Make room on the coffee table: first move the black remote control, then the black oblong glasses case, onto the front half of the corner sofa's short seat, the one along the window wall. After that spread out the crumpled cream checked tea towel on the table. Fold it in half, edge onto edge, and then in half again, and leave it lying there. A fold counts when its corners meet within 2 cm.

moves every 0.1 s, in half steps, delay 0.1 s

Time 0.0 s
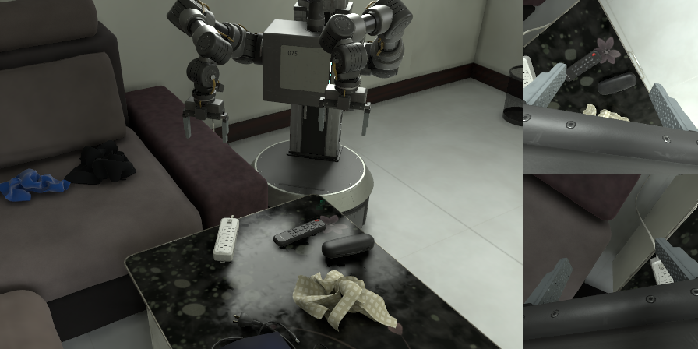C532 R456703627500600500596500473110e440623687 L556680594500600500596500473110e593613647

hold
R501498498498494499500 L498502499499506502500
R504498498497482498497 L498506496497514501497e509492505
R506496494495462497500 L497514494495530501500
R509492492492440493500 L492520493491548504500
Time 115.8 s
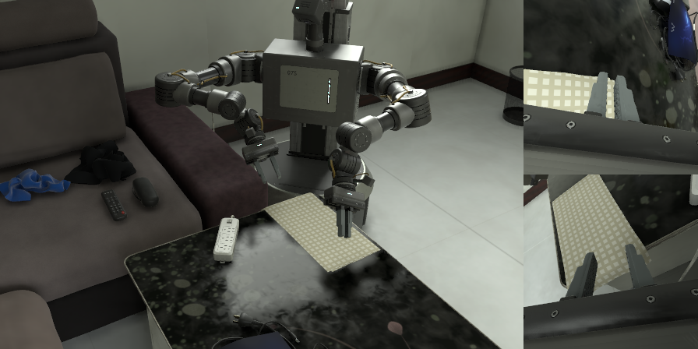C532 R508734616535554423407532479038e422687683 L555735544493560420410462479011e615675625

R519514515527534444500 L514522515501530470500
R520516514527534444504 L513524514502530473490
R518520513526534443500 L513526514501528475500
R519526515526534443504 L514528512501526475500
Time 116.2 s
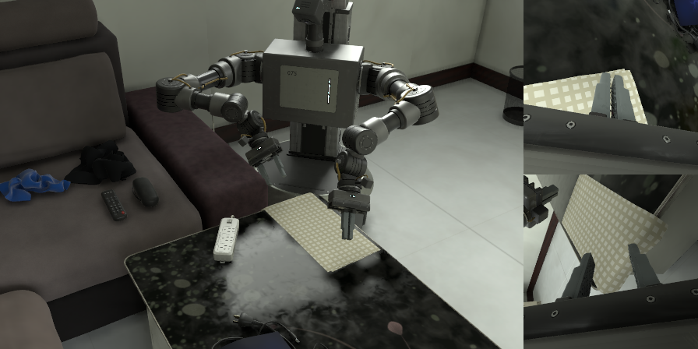C532 R511737618538554425422563506045e422691682 L557739546488562422402478497000e618674625

R518538517525534440500 L510538510500520479500
R519548520524532442500 L508544507501514487500
R514552515517526454500 L504546505501508494500
R510544510510518467500e491576525 L502536501
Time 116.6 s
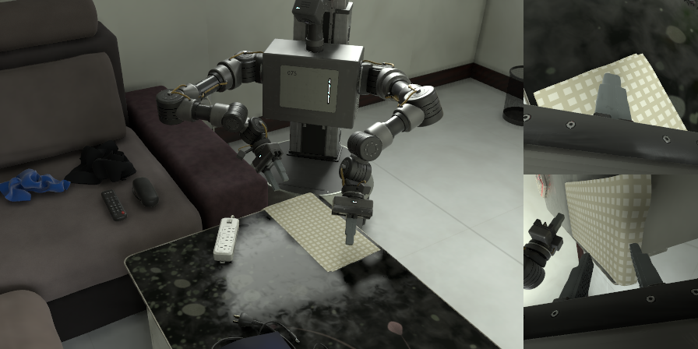C532 R516746622542551425463585537049e422708685 L559747548486564425401493513000e621677625

R505532507505510480500e494556522 L503526495
R501518503502506489500e497532514 L504512489
L508502482
L510494478
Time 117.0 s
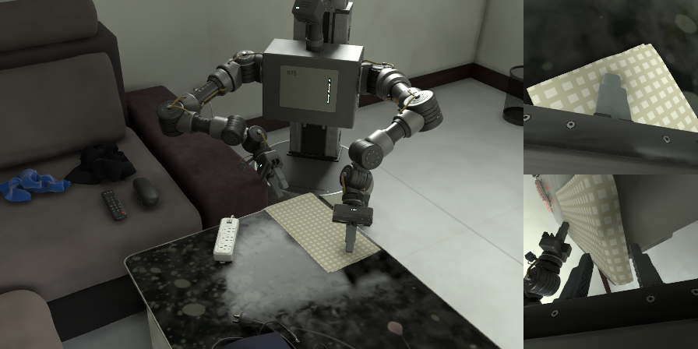C532 R517751623543547423478588542049e421716688 L560751547485564425401493513000e621679625

L509458489
L505422503
R501498503 L502420508
L500448507
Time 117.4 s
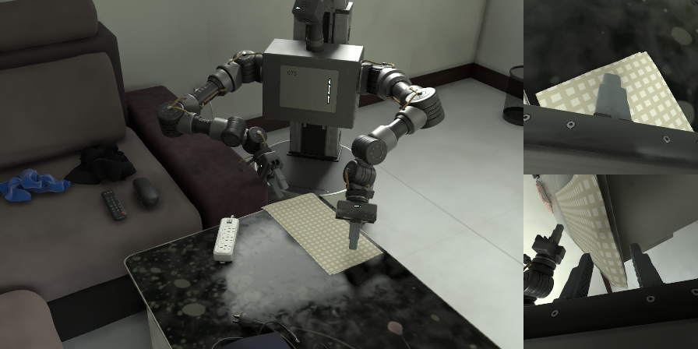C532 R517751623543547423478588542049e421716688 L562741545485564425401493513000e623673626

R500502500 L501478503
L500490500e496488502
hold
hold
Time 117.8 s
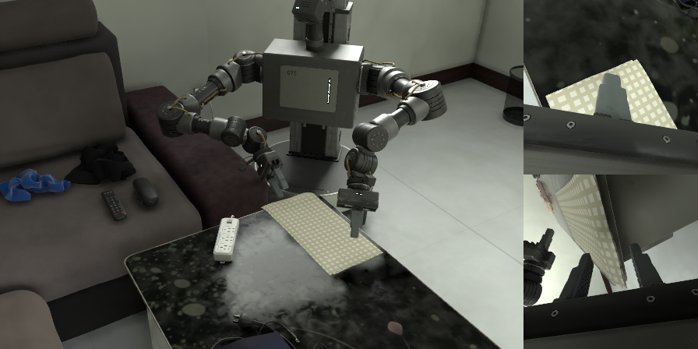C532 R517751623543547423477588542049e421716688 L562737546486564425401493513000e623670627

hold
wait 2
R502502497
R504504493
R509508484
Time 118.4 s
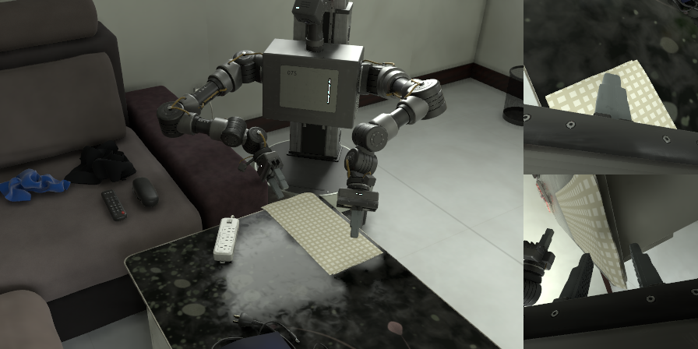C532 R517752623543547423477588542049e421716688 L562737546486564425401493513000e623670627

R512510479
R514512476
R513510477
R511508481
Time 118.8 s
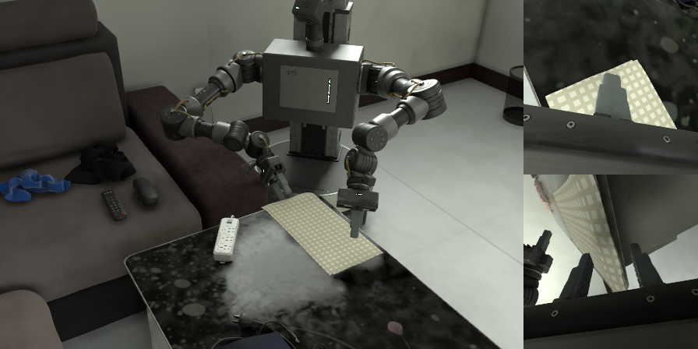C532 R520754618543547423477588542049e424719685 L562737546486564425401493513000e623670627

R507506488
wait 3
R500500500500500500460
R500500500500500500460
R500500500500500500460
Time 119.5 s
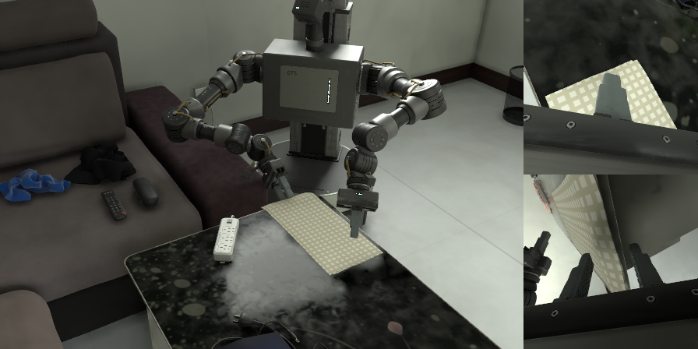C532 R521755616543547423478588542049e426719685 L562737546486564425401493513000e623670627

hold
R500500500500500500464
hold
hold
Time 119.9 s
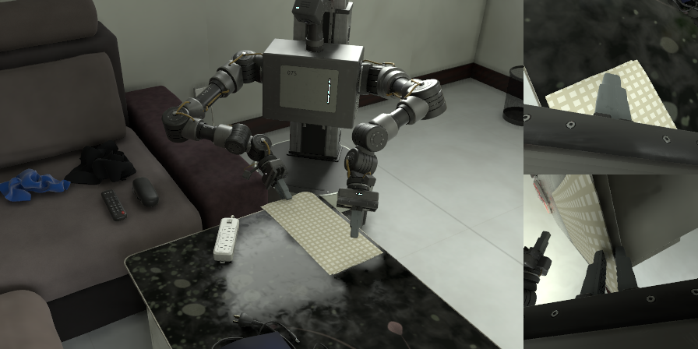C532 R521754616543547423478588541010e426719685 L562737546486564425401493513000e623670627

hold
hold
L500502500
hold
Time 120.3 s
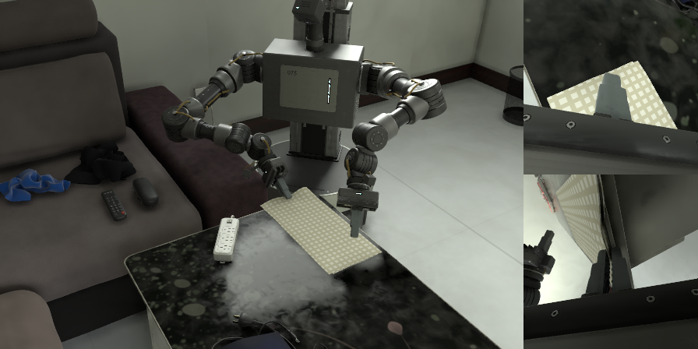C532 R521753616543546422478589540006e425720685 L562736546486564425401493513000e623670627

hold
hold
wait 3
R499504502507498504500 L505498499
R498490503512498507500 L515492497
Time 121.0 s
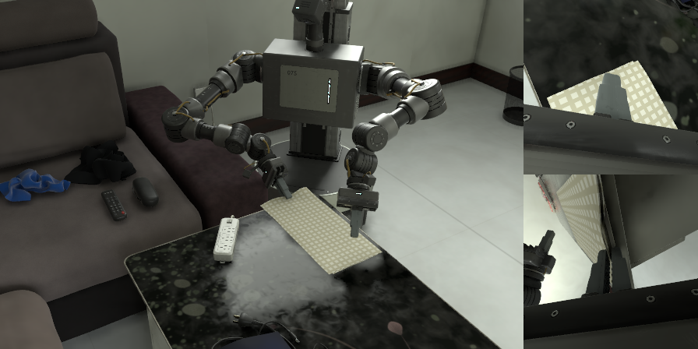C532 R521753616543545422479589540005e425719685 L562736546486564425401493513000e623670627

R500468504519500511500 L530482496
R501444503523500513500 L542474494
R498422499524500514500e538352450 L556464491
R498418496528500516500 L566460485
